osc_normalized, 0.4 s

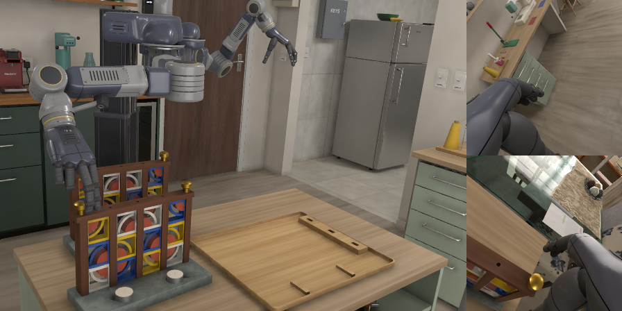R 49 -728 244, 0 1 -100, 70 -71 0, 96, tips 15 -12 123, 24 105 125, 6 106 125, -10 40 66, -22 39 60. L 430 382 445, 0 0 -100, -100 0 0, 96, tips 15 12 123, 21 -106 124, 4 -106 125, -13 -107 122, -28 -104 102. Base. Camera 402 -1561 604, -6 96 -28, 99 9 7

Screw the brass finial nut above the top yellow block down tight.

[0.000, 0.000, 0.000, 0.000, 0.000, 0.000, -0.54, -0.001, 0.099, 0.006, -0.002, -0.087, -0.002, -0.001, -0.082, 0.000, 0.000, 0.000, 0.000, 0.000, 0.000, 0.000, 0.000, 0.000, 0.000, 0.000, 0.000, 0.000, -1.00, 0.000, 0.000, 0.000, 0.000, 0.000, 0.000, 0.000, 0.000, 0.000, 0.000, 0.000, 0.000, 0.000, 0.000, 0.000, 0.000, 0.000, 0.000]
